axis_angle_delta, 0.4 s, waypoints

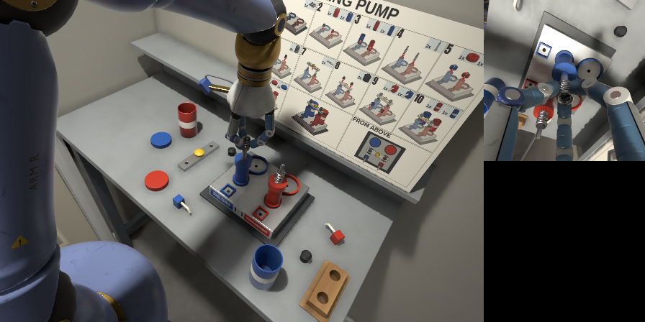R 501 -25 182, 0 0 -100, 98 -18 0, 15, tips 0 -14 146, 14 8 146, -14 8 146. Base. Camera 105 -231 589, 61 32 -73, 54 -84 8

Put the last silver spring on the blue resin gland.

position: 0.0 0.0 -0.4; gripper: 0.0; thumb: 0.0 0.8 -0.4; index: -0.9 -0.7 -0.5; middle: 1.0 -0.6 -0.5
